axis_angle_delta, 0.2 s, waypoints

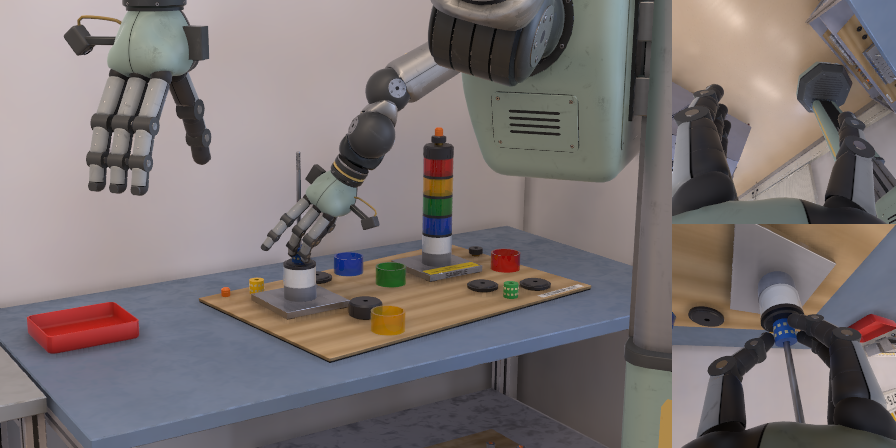R 548 -307 112, 53 5 -85, 9 99 11, 25, tips 0 -20 145, 23 13 144, 0 22 147, -23 78 145. L 338 446 405, 0 0 -100, 0 -100 0, 126, tips 0 76 145, 23 -74 147, 0 -74 147, -23 -74 147. Base. Camera -246 1357 608, 39 -89 -24, -92 -40 0

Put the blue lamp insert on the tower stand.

right position: -0.3 0.0 0.1; gripper: 3.6; thumb: 0.0 -0.8 0.0; index: 0.0 1.1 0.1; middle: 0.0 0.7 0.0; ring: 0.0 0.8 -0.4
left position: 0.0 0.0 0.0; rotation: 0.23 -0.97 0.05 0.1
base: 0.0 0.0 0.0
